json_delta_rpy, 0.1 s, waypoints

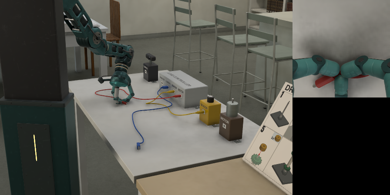R 396 -194 847, 0 0 -100, 98 -19 0, 4, tips 0 -12 135, 7 4 134, -9 5 135. Base. Camera -1434 -561 1538, 93 13 -34, 13 -99 0

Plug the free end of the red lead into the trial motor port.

{"arm": {"position": {"x": 0.2, "y": -0.2, "z": 2.6}, "rotation": {"roll": 0.1, "pitch": -0.5, "yaw": 0.0}, "grip": 0.00, "thumb": {"thumb_x": 0.0, "thumb_y": 1.7, "thumb_z": 0.0}, "index": {"index_x": -0.8, "index_y": -0.9, "index_z": 0.2}, "middle": {"middle_x": 1.7, "middle_y": -0.8, "middle_z": -0.9}}}
